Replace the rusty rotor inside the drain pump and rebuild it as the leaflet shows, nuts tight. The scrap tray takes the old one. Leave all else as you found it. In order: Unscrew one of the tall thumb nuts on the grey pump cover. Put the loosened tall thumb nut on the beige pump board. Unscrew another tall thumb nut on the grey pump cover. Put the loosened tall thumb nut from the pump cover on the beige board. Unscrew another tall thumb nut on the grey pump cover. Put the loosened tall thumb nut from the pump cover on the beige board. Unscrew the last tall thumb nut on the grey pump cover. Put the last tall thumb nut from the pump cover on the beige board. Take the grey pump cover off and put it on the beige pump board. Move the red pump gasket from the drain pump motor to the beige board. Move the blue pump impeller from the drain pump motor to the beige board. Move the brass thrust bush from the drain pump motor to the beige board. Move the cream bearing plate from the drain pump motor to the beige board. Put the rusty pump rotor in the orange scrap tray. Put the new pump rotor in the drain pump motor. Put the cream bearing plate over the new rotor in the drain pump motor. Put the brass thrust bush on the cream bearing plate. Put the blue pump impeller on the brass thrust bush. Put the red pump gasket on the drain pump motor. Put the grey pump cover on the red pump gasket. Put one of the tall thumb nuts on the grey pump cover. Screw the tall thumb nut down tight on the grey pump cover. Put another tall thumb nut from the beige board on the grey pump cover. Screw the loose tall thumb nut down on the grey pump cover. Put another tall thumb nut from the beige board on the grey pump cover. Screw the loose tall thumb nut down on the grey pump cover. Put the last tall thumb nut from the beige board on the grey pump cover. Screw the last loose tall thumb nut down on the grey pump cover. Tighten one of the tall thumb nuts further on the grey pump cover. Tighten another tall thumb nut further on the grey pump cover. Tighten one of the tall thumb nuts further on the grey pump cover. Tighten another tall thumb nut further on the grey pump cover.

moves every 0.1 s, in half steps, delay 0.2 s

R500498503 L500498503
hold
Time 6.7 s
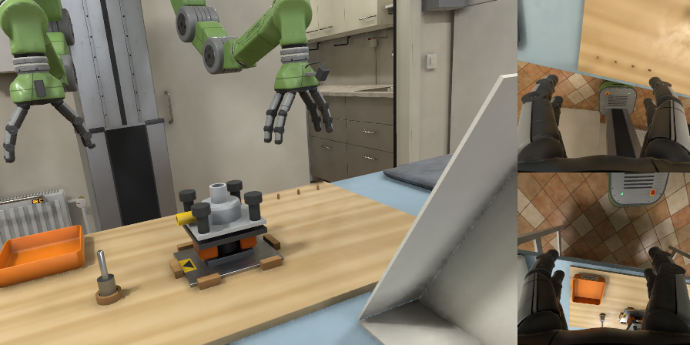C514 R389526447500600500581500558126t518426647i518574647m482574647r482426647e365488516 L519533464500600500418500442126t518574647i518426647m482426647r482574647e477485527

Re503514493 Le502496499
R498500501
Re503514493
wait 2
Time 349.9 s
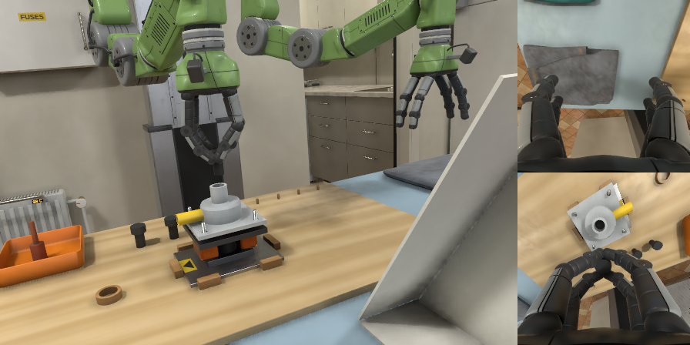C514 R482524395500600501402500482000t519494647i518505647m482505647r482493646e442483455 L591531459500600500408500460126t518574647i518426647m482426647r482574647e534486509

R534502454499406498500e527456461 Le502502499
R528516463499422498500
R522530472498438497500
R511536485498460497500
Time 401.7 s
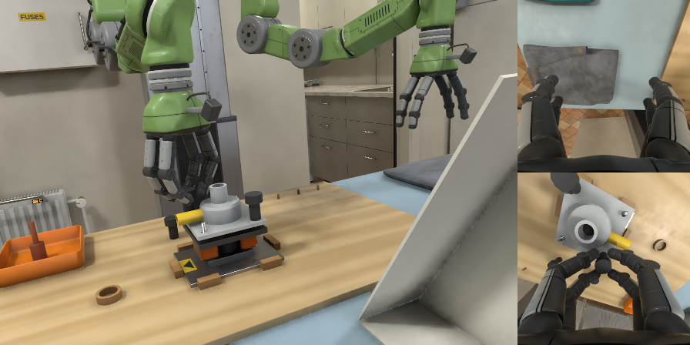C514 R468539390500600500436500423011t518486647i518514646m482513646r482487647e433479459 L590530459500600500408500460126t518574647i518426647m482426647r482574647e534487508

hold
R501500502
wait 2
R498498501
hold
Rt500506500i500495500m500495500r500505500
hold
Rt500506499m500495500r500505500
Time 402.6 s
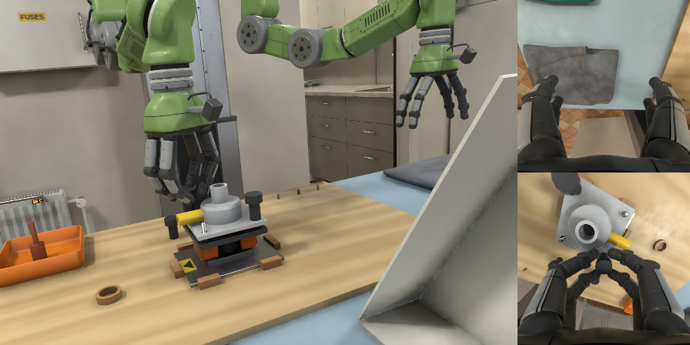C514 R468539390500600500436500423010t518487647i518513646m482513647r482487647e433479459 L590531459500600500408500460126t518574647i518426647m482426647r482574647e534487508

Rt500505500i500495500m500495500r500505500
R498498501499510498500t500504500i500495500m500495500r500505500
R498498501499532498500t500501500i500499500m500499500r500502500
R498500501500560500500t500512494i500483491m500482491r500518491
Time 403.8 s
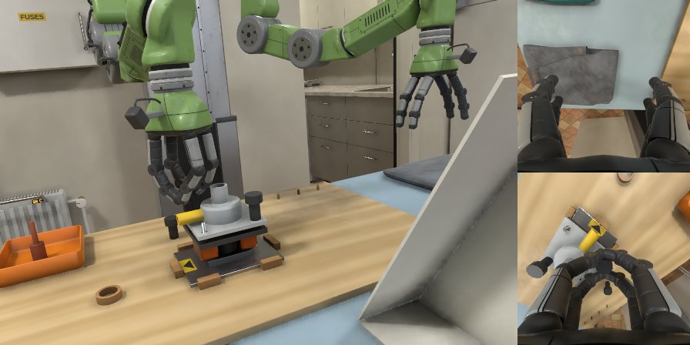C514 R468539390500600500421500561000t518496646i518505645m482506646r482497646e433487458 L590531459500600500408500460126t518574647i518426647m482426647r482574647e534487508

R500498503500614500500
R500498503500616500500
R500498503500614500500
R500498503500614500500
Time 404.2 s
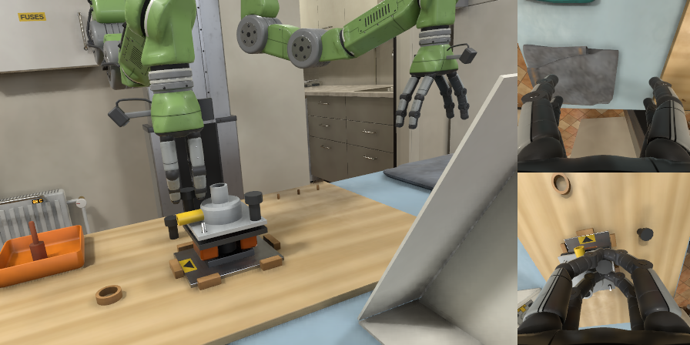C514 R468539390500600500496500600000t519496646i518505645m482505646r482497646e434489458 L590530459500600500408500460126t518574647i518426647m482426647r482574647e534487509

R500498503500614500500
R500498503500614500500
R500498503500614500500
R500498503500616500500
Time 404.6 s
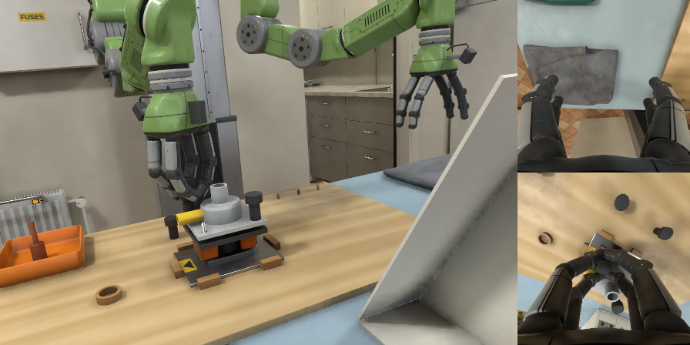C514 R468539390500600500574500568000t519496646i518505645m482505646r482497646e434493458 L590530459500600500408500460126t518574647i518426647m482426647r482574647e534487509

R500500503500616500500
R498500501500614500500
R500498500500614500500
R500498503500614500500
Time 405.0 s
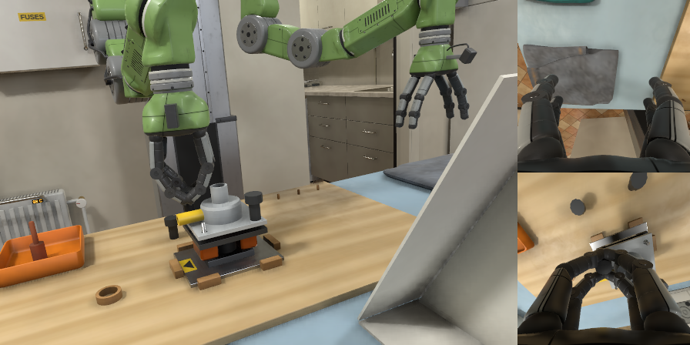C514 R468539390499600500599501487000t519496646i518505645m482505646r482497646e434496457 L590530459500600500408500460126t518574647i518426647m482426647r482574647e534487509

R500498503499614498500
R498500501499614498500
R498500501500614500500
R500498503500614500500
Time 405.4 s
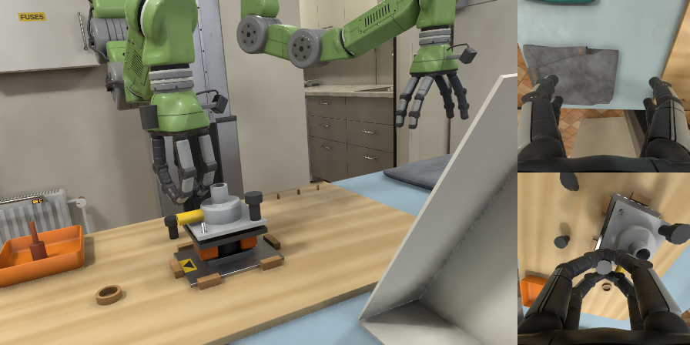C514 R468539390500600500553500415000t519496646i518505645m482505646r482497646e435500456 L590530459500600500408500460126t518574647i518426647m482426647r482574647e534487509

R498498501500614500500
R498498501500588500500
R498498501500542500500
hold
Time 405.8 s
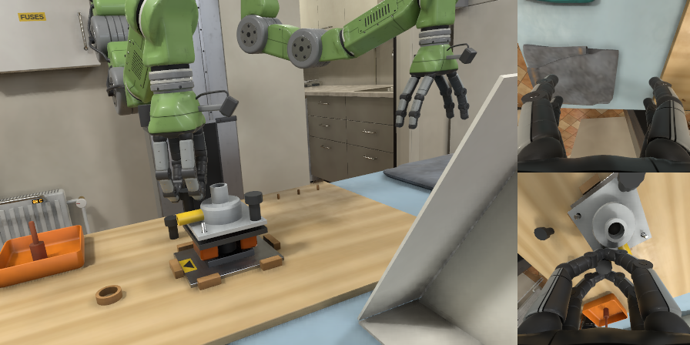C514 R468539390500600500477500403000t519496646i518505645m482505646r482497646e435502455 L590531459500600500408500460126t518574647i518426647m482426647r482574647e534487509

Rt500529480i500460469m500459468r500539469
R498498501500500500500t500525484i500465476m500464475r500534476
R498498501500496500500t500522486i500468479m500467478r500531479
R500498503499488498500t500510493i500483490m500482489r500516490
R500496503499462498500t500496499i500501499m500501498r500498499
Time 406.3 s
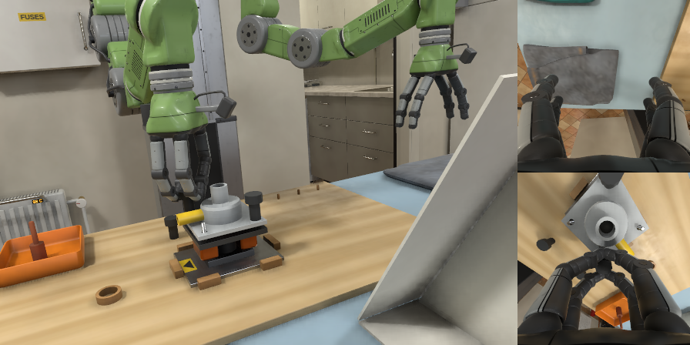C514 R468539390500600500473500404000t519496646i518505646m482506646r482496646e435502455 L590530459500600500408500460126t518574647i518426647m482426647r482574647e534487509

R498492501500420500500t500491501i500508501m500508501r500491501
R498488501500392500500m500507501
R500488503500384500500
R498492501500382500500r500497500
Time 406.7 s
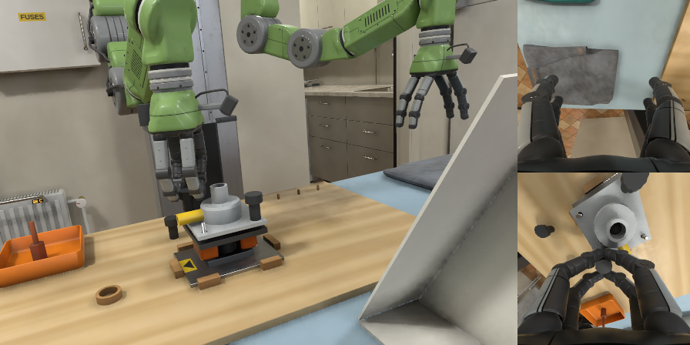C514 R468538390500600500516500401003t519490646i518509646m482509646r482491646e435500456 L590530459500600500408500460126t518574647i518426647m482426647r482574647e534487509

R498496501500382500500
R498498501500384500500
R498498501500384500500
R497500502500384500500
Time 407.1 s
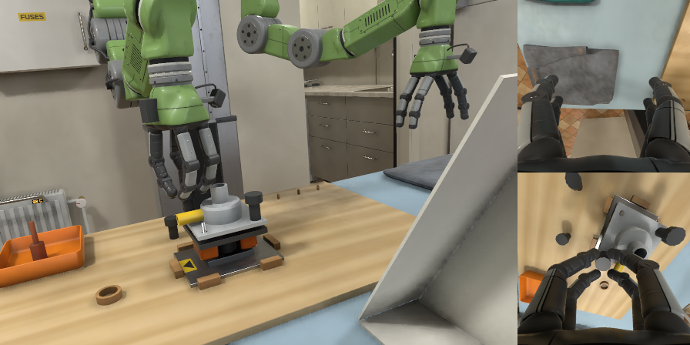C514 R468537390500600500587500451010t519487647i518513647m482513647r482487647e435497456 L590531459500600500408500460126t518574647i518426647m482426647r482574647e534487509

R497498502500384500500
R497498502500382500500
R500498503500382500500
R500500503500384500500
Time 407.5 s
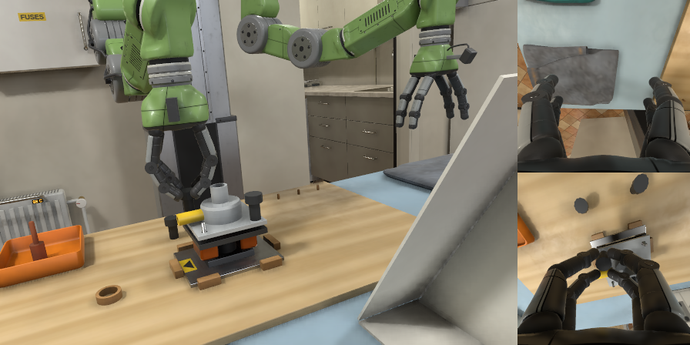C514 R468537390500600500593500536010t519487647i518513647m482513647r482487646e434494457 L590531459500600500408500460126t518574647i518426647m482426647r482574647e534487509

R498498501500384500500
R498500501500384500500
R498498501499384498500
R498498501499384498500
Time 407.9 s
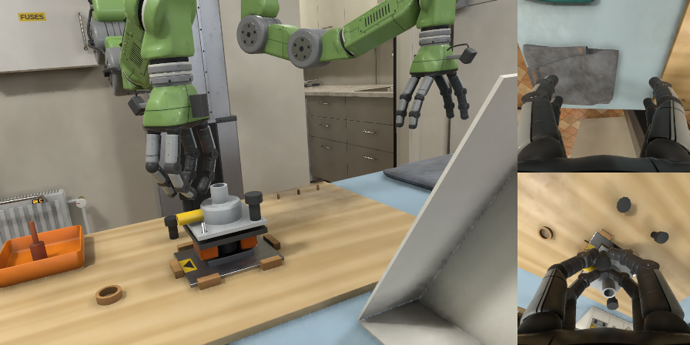C514 R468537390500600500530500595010t519487647i518513647m482513647r482487646e434490457 L590531459500600500408500460126t518574647i518426647m482426647r482574647e534487508

R497498502500384500500
R498498501500384500500
R498500501499382498500
R498500501499382498500
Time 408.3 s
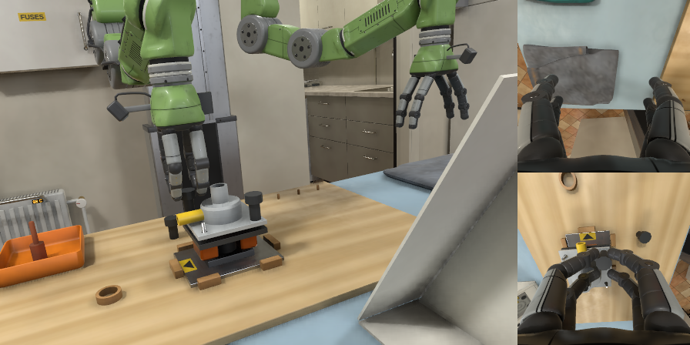C514 R468537390500600500445500584010t519487647i518513647m482513647r482487646e434487458 L590530459500600500408500460126t518574647i518426647m482426647r482574647e534487509

R498498501498384501500
R498500501500384500500
R497506502500384500500
R497508502499384498500
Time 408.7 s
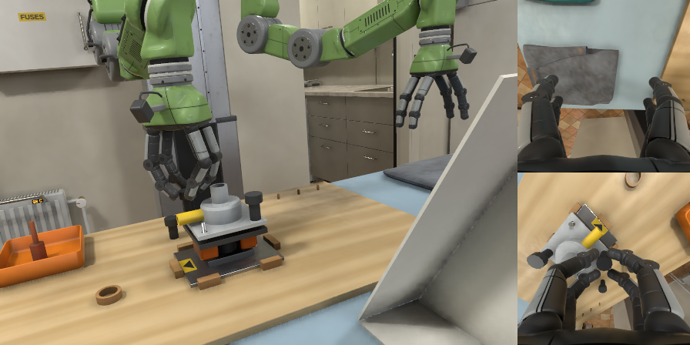C514 R468537390500600500400500509010t519487647i518513647m482513647r482487646e434483458 L590531459500600500408500460126t518574647i518426647m482426647r482574647e534487508

R498508501500382500500
R498506501500410500500
R500504503500458500500
hold
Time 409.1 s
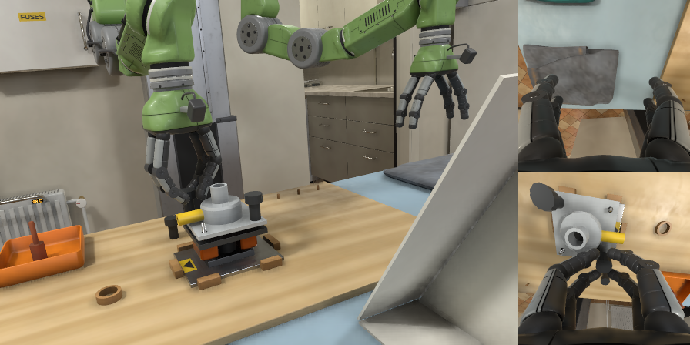C514 R468539390500600500432500426009t519488646i518513647m482513647r482487646e433481459 L590530459500600500408500460126t518574647i518426647m482426647r482574647e534487508

hold
R497502502502500499500t499501501i500497500m500497500r500503500
Rt500503501i500495500m500495500r500505500
Rt500504501m500495500
